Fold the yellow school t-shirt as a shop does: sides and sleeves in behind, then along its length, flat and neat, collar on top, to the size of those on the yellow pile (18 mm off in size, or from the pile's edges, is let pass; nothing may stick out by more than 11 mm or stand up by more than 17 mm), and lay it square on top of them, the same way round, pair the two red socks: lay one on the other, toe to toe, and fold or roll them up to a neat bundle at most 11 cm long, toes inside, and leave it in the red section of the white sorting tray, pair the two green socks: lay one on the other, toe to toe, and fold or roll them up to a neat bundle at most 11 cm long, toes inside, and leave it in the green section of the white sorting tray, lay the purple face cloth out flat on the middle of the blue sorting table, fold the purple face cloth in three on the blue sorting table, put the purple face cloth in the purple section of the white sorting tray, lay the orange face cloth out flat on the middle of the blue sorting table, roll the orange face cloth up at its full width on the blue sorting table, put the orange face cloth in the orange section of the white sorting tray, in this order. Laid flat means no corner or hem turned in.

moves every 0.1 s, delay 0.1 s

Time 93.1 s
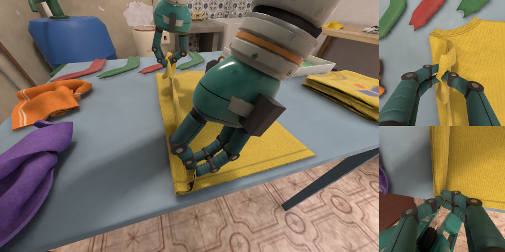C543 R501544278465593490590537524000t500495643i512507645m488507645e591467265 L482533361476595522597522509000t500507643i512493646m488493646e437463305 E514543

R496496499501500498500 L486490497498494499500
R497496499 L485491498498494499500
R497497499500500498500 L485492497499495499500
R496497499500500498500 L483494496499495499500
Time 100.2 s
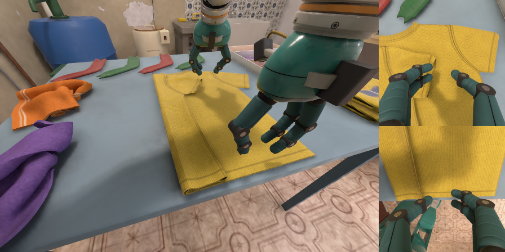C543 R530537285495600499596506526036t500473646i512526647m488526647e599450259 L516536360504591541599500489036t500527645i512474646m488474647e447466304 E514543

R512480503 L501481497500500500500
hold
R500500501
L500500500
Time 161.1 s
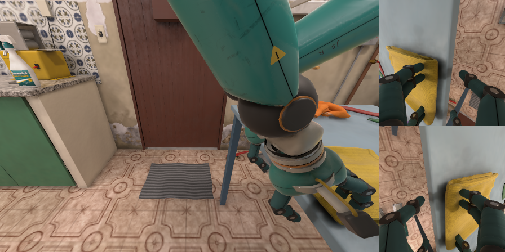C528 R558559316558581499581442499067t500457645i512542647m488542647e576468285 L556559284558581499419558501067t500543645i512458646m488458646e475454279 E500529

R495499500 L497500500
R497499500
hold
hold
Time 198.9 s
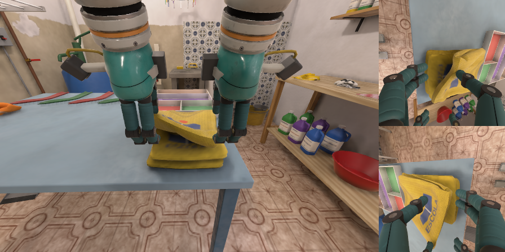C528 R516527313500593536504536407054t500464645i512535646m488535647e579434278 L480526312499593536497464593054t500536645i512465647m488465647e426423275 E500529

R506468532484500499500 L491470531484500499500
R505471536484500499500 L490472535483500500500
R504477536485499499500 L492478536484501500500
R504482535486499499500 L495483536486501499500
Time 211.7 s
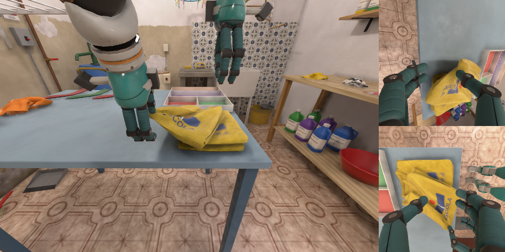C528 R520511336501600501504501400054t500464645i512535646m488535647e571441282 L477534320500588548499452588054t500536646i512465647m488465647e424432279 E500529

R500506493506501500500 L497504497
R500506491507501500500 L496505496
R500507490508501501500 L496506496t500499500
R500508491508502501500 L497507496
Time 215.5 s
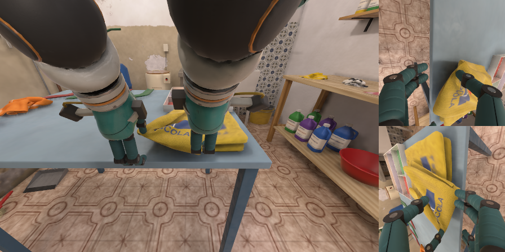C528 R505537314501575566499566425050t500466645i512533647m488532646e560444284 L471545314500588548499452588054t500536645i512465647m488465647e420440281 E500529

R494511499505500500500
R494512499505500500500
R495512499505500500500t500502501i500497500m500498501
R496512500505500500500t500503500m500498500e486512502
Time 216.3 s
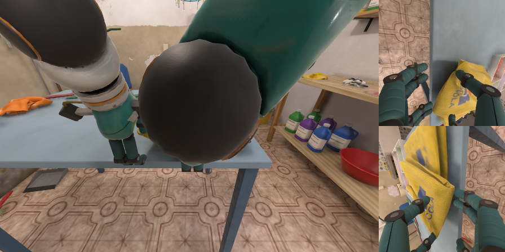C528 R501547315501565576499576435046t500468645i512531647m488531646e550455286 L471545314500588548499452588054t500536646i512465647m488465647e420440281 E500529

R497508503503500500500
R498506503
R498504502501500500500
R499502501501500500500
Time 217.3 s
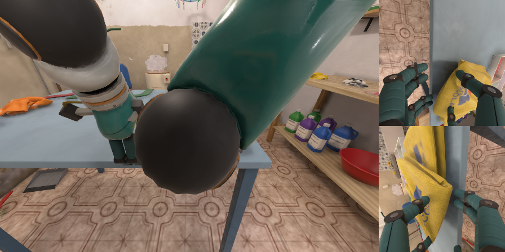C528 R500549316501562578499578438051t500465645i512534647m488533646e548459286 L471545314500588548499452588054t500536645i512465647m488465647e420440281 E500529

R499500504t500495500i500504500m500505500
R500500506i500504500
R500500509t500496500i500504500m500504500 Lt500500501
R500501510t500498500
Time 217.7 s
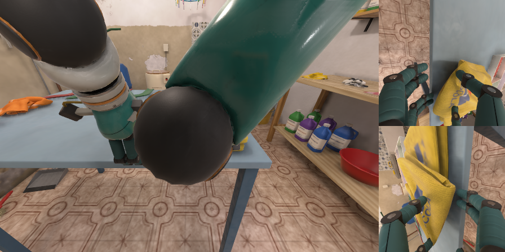C528 R499549319501562578500578438059t500461645i512538647m488537646e548459286 L471545314500588548499452588054t500536645i512465647m488465647e420440281 E500529

R500501510
R500500510e500497499 Lt500499500
R501499510
R501498509t500501500i500499500m500499500
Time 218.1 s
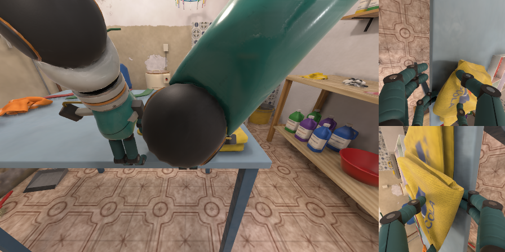C528 R500550323501562578500578438061t500460645i512539647m488539646e549459286 L471545314500588548499452588054t500536646i512465647m488465647e420440281 E500529

R501498505t500505500i500496500m500497500 L500501500
R500494502t500503500i500497500
R500491499t500501500i500499500m500499500
R500491497t500504500i500497500m500496500
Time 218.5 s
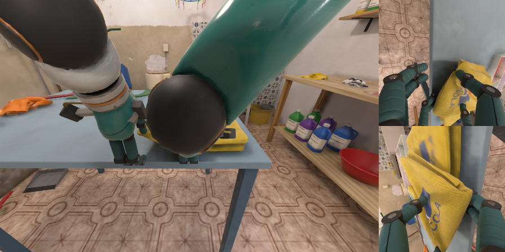C528 R500548324501562578500578438056t500463645i512536647m488536646e550457286 L471545314500588548499452588054t500536646i512465647m488465647e420440281 E500529

R500492496t500503500m500497500
R500493497t500509500i500491500m500491500
R500493497t500505500i500495500m500496500
R500493496t500504499i500496499m500497499
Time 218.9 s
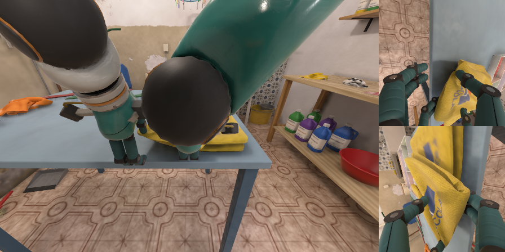C528 R500544323501562578500578438043t500470645i512530647m488530646e551455286 L471545314500588548499452588054t500536646i512465647m488465647e420440281 E500529

R500495496t500503500i500497500m500497500
R500497496t500510500i500489500m500489500
R500498497t500511501i500488501
R500499496t500504500i500495500m500496500e497496499
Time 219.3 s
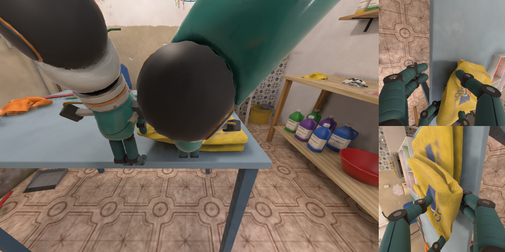C528 R500543321501562578500578438032t500476645i512524647m488525646e551454286 L471545314500588548499452588054t500536646i512465647m488465647e420440281 E500529

R500500496t500505500i500494499m500496500
R499501496t500505500i500494499m500496500
R500502498t500505500
Rt500505500i500495500m500495500
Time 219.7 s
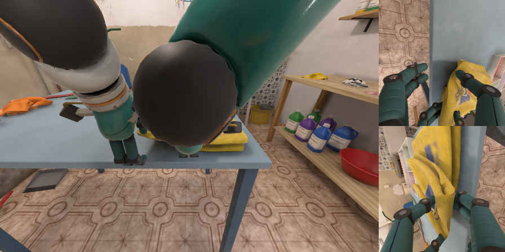C528 R500543320501562578500578438018t500483645i512516646m488519646e550453286 L471545314500588548499452588054t500536646i512465647m488465647e420440281 E500529

Rt500505500i500496500m500496500
Rt500505500i500496500m500495500
Rt500505500i500495500m500495500
Rt500506500i500495500m500495500
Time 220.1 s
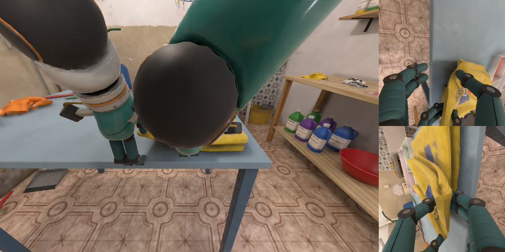C528 R500543320501562578500578438008t500488646i512512647m488514647e550453286 L471545314500588548499452588054t500536646i512465647m488465647e420440281 E500529

Rt500506500i500495500m500495500
Rt500505499i500494500m500494500
Rt500502498i500493499m500493499
Rt500502498i500491499m500492499
Ri500491498m500492499
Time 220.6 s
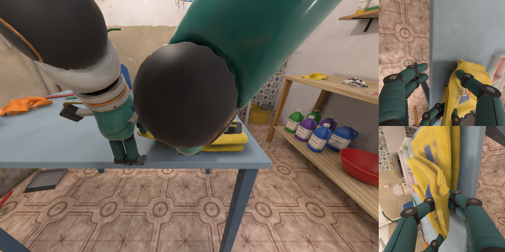C528 R500543320501562578500578438006t500487647i512510648m488511648e550453286 L471545314500588548499452588054t500536646i512465647m488465647e420440281 E500529

Ri500491498m500492499
Ri500496498m500491498
Rt500509497i500493497m500494497
Rt500514494i500490495m500491495
Rt500519492i500486494m500488494
R501498500499499500500 L500497500
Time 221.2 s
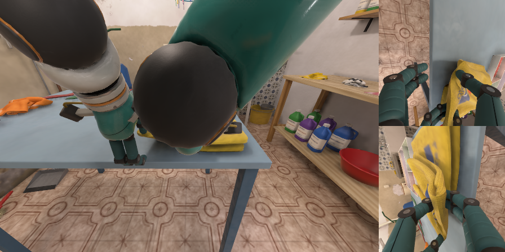C528 R500543320501562578500578438004t500485647i512506648m488507648e550453286 L471545314500588548499452588054t500536646i512465647m488465647e420440281 E500529

R501495501498499500500i500486494 L500494501
R502491502496500500500 L500490502499501500500
R503490503495500500500 L500487502
R503489504494500500500 L501485502498501500500e500486495
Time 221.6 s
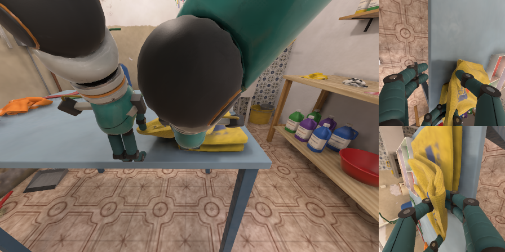C528 R501540321501566575500575434004t500486647i512506648m488507648e553449285 L471541315500588547500453588054t500536646i512465647m488465647e419437279 E500529

R503489503494500500500 L501487502e502486495
R503489503494500500500 L500487503
R502487504495500501500 L500485504499500500500
R502489504494500501500 L500486503498500500500
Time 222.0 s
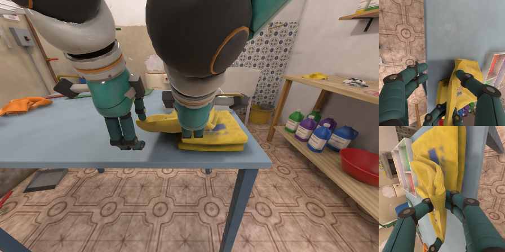C528 R502535322500572569500569428004t500486647i512506648m488507648e558444284 L472535316500589545501455589054t500536646i512465647m488465647e419432277 E500529

R503488505494500500500e508486496 L500485503498501500500
R503488505495500500500e506486496 L500486504
R503489505495500500500m500487494e506488496 L499486505498500500500
R503489504495500500500 L500486504
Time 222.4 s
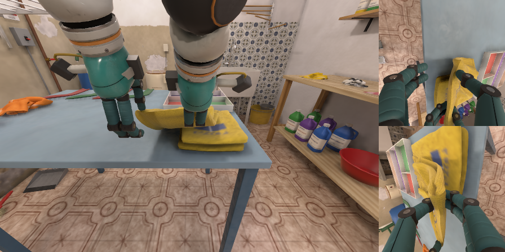C528 R503530324500578563499563422004t500486647i512506648m488507648e561438282 L472529317501590543501457590054t500536646i512465647m488465647e418427275 E500529

R503488504495500500500 L501486504498500500500
R502489504496500500500 L501488504498500501500
R502488504496500500500 L501488504498500500500t500500499e502491496
R502487505495500500500 L501487504498500500500
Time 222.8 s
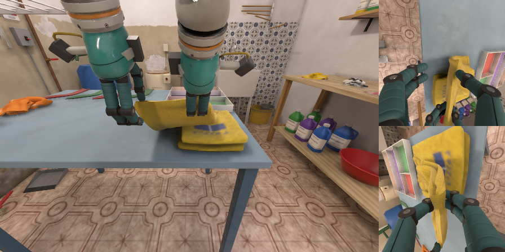C528 R504525325500582558499558418004t500486647i512506648m488507648e564434281 L472523319501592540501460592054t500536646i512465647m488465647e418424273 E500529

R502487505495500500500 L501488503498500500500
R502486505496500500500 L502487503498500500500
R501488505496500499500e502492495 L502487504498500500500
R502487506496500499500e502492495 L502486505498500500500
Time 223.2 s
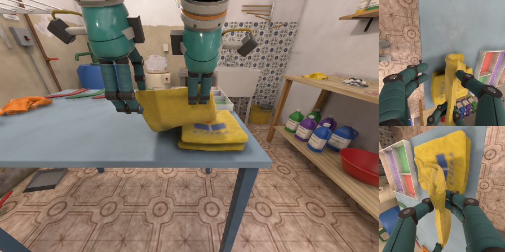C528 R505520327500585552500552415004t500486647i512506648m488507648e566431279 L473518321501593537501463593054t500536645i512465647m488465647e417421271 E500529

R502486505495500500500e503493496 L502486506498500500500t500500501
R503489505495500500500 L502489506497499500500
R502488507496500500500 L502487506
R502487507496500500500 L502486506498500500500
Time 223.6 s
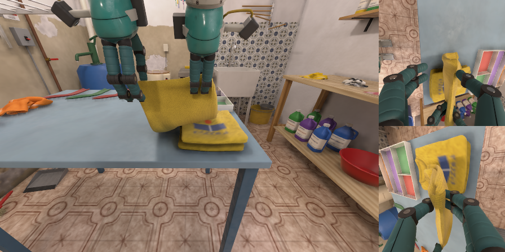C528 R505514330500589546500546411004t500486647i512507648m488507648e568429278 L474512323500594534501466594054t500536646i512465647m488465647e417420270 E500529

R503488507495500500500 L502487506
R503488507495500500500 L502487506498500500500
R502488506496500500500 L501487506498500501500
R502488506496500500500 L501487506498500501500
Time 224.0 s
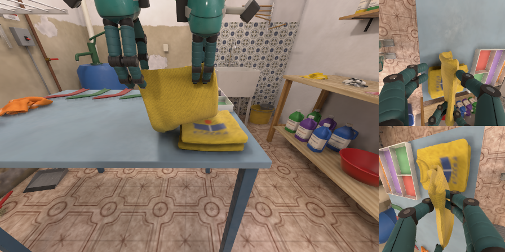C528 R507509332500592540500540408004t500486647i512507648m488507648e569429278 L474507326500595531501469595054t500536646i512465647m488465647e417420270 E500529

R502488506496500500500 L502488505498500500500
R503488507496500500500 L502488506498500500500
R503489508496500500500 L503487506498500500500
R503489508496501500500 L503487506498500500500t500500499
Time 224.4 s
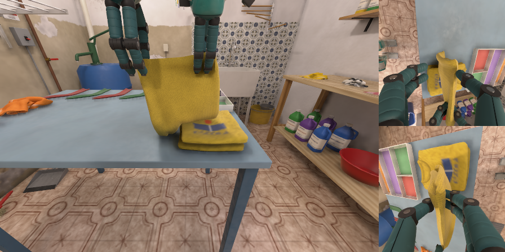C528 R508504335500594535500535406004t500486647i512507648m488507648e570429278 L476501328500596528502472596054t500536646i512465647m488465647e418420270 E500529

R503489507497500500500 L502487506498500500500
R503488507497500499500 L501487506498500500500
R502487507496500500500 L502487506498500500500
R501487507496500500500 L502488507498500500500t500499500
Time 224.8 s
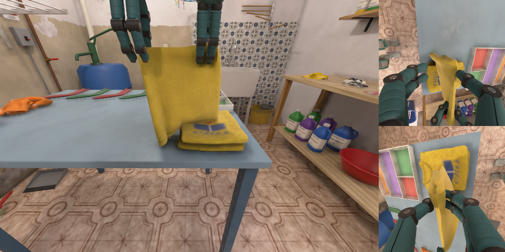C528 R509499338500596529499529404004t500486647i512507648m488508648e569429278 L476496330500597525502475597054t500537645i512465647m488465647e420420271 E500529

R502489507496500500500 L503488507498500500500
R502489507496500500500 L503488507498499500500
R503488507496500500500 L503488507498499500500
R502489506497500500500 L502489505498500500500
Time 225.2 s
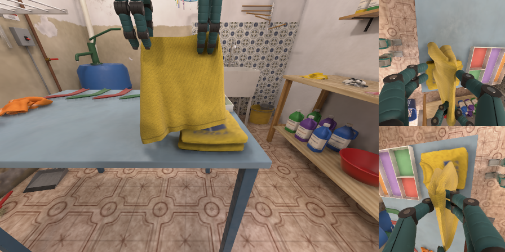C528 R509495341500597524499524403004t500486647i512507648m488508648e567430279 L478491333500597523501477597054t500536645i512465647m488465647e422420271 E500529

R501491505497500500500 L501491504t500500501
R501493504 L501493504499500500500
R501496503498500500500 L501495503499500500500
L501497502
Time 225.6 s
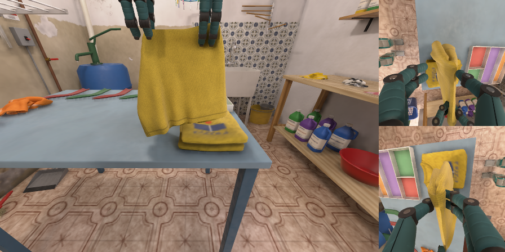C528 R510491343499598520500520402004t500486647i512507648m488508648e564431279 L478487335500598520501480598054t500536646i512465647m488465647e424420272 E500529

hold
hold
hold
Lt500500499
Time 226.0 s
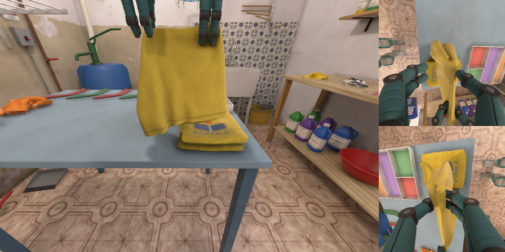C528 R510491343500598520499520402004t500487647i512507648m488508648e564431279 L478487335500598520501480598054t500536645i512465647m488465647e424420272 E500529

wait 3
R500500497 L499500496499500500500
R499500493499500500500 L498500492e498495496
R498500489 L498498487499500500500
R498500485498500499500 L497497484498500500500
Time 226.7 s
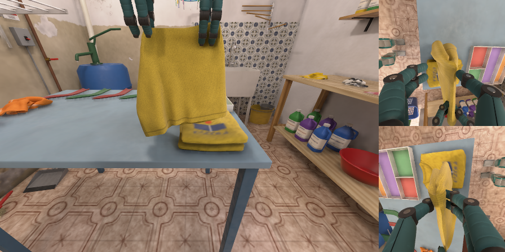C528 R510491341500598519500519402004t500487647i512507648m488508648e565430279 L478487333500598519502481598054t500536645i512465647m488465647e423418271 E500529

R499501483497500499500 L497498482
R498500484 L498497483498500500500t500499500
R498499484498501500500 L498497483498500500500
R497499483498501500500 L498498483497499500500
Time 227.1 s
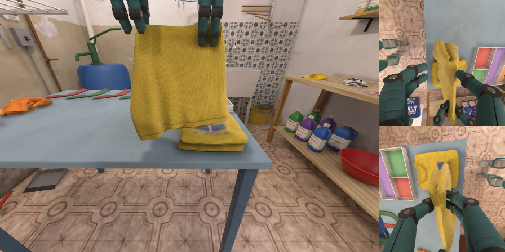C528 R509491334500599517500517401004t500487647i512507648m488508648e567428277 L477486325500599517502483599054t500536645i512465647m488465647e420416268 E500529

R498500483497500500500e504493496 L497498482
R498501483 L496498482498500500500
R498501483498500500500 L497498481497500500500
R498499482498500500500 L497496481497500500500
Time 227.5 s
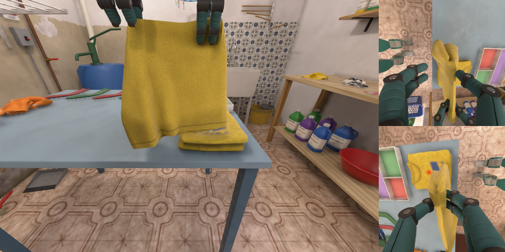C528 R508491326500599514499514401004t500487647i512507648m488508648e569425276 L476485318500599513501487599054t500536645i512465647m488465647e416414265 E500529

R498499482497500500500 L497497483t500500501
R497499482497500500500 L497497484498500500500
R497500483 L498498483497500500500e496494493
R498500484498500500500 L498498483
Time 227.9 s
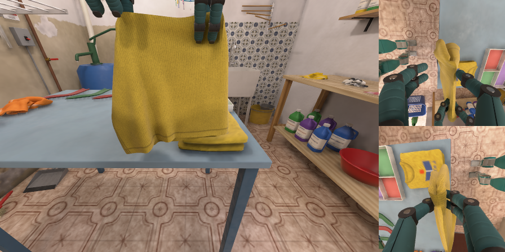C528 R507491319500599510499510401004t500487647i512507648m488508648e571423275 L475484310500599510501490599054t500536646i512465647m488465647e413412262 E500529

R498500483497500500500 L497498483498500500500
R497500484497500499500 L498498483498500500500t500499499
R498501486498501499500i500485493 L497499484498500500500
R498501488498501500500 L497500487498500500500
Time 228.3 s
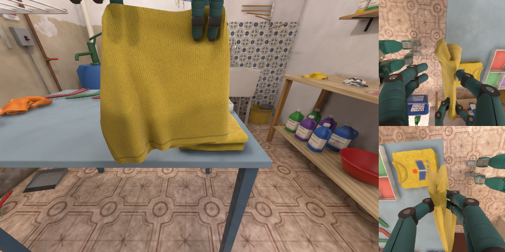C528 R505491312501600507499507400004t500487647i512507648m488508648e571422274 L474483303500600507501493600054t500536646i512465647m488465647e410411260 E500529

R499500491 L498499490
R500501493 L500499493499500501500
hold
L500500499
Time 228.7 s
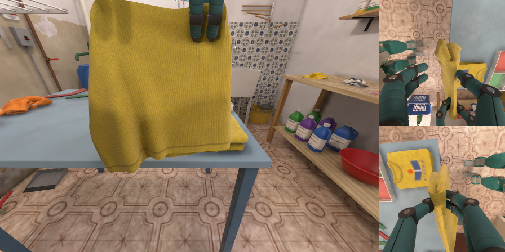C528 R505491308500600506498506400004t500487647i512507648m488508648e572421273 L473483299500600506502494600054t500536645i512465647m488465647e410410259 E500529

hold
R500500500
hold
hold
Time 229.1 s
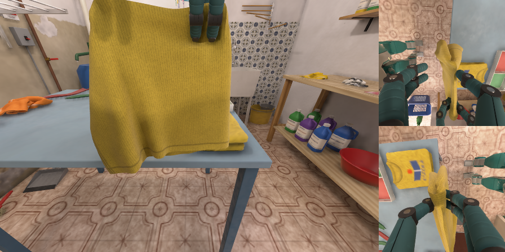C528 R505491308500600506498506400004t500487647i512507648m488508648e572421273 L473483299500600506502494600054t500536645i512465647m488465647e410410259 E500529

B500502500
B501507500
B502514500
B502520500
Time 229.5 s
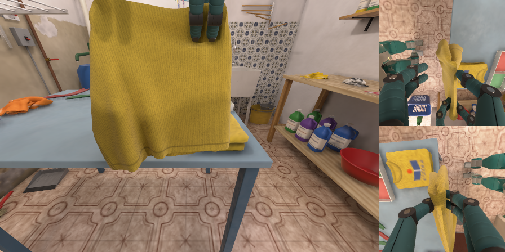C528 R505491308500600506498506400004t500487647i512507648m488508648e570421274 L473483299499600506502494600054t500536645i512465647m488465647e408410259 E500529

B503525500
B503529500
B503532500
B504534500
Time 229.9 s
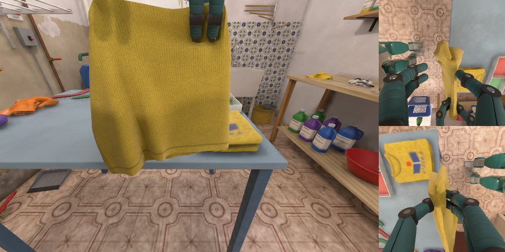C528 R505491308500600506498506400004t500487647i512507648m488508648e570421274 L473483299499600506502495600054t500536645i512465647m488465647e408410259 E500529

B504535500
B504536500
B504535500
B504534500
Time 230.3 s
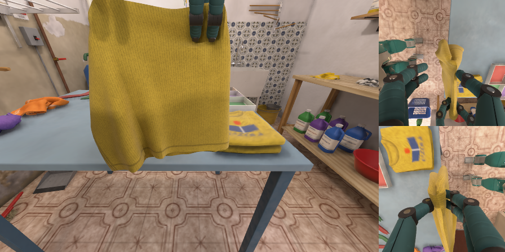C528 R505491308501600506498506400004t500487647i512507648m488508648e570421274 L473483299500600505502495600054t500536645i512465647m488465647e408410259 E500529

B503531500
B503528500
B503524500
B502519500
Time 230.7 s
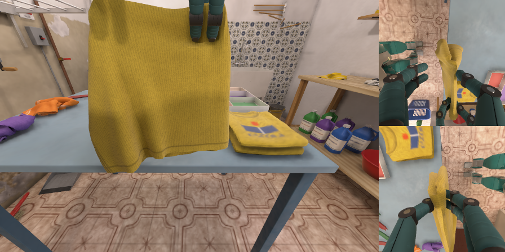C528 R505491308501600506498506400004t500487647i512507648m488508648e571421274 L473483299500600506502494600054t500536645i512465647m488465647e409410259 E500529

B501513500
B501507500
B501503500
B505505500
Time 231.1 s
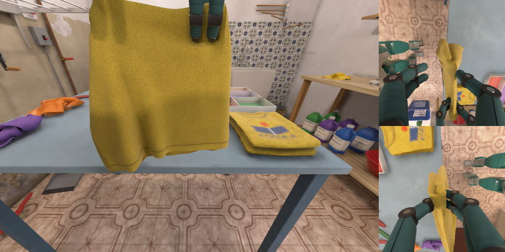C528 R505491308501600506498506400004t500487647i512507648m488508648e572421273 L473483299500600505502495600054t500536645i512465647m488465647e410410259 E500529

B510511500
B517519500
B522525500
B526529500
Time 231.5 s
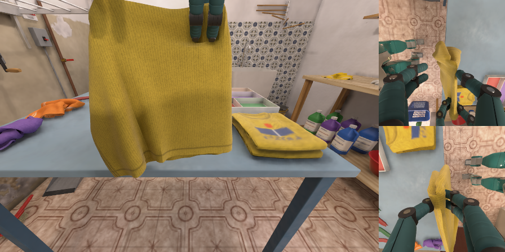C528 R505491308500600506498506400004t500487647i512507648m488508648e570422275 L473483299499600506502494600054t500536645i512465647m488465647e408410260 E500529

B528532500
B530534500
B531535500
Lt500500499 B530534500
